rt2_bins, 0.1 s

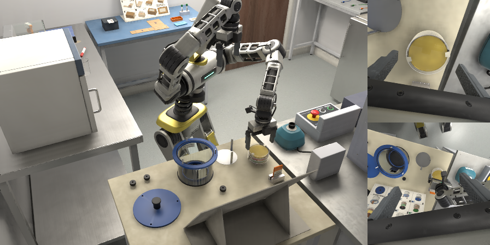R 265 -89 463, 0 0 -100, 0 100 0, 110. L 430 -60 91, 0 0 -100, 50 87 0, 110. Base. Camera 913 -1144 1061, -52 62 -59, 78 63 -3

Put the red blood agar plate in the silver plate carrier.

0 128 128 128 128 128 128 0 128 128 127 128 128 128 0 128 128 128
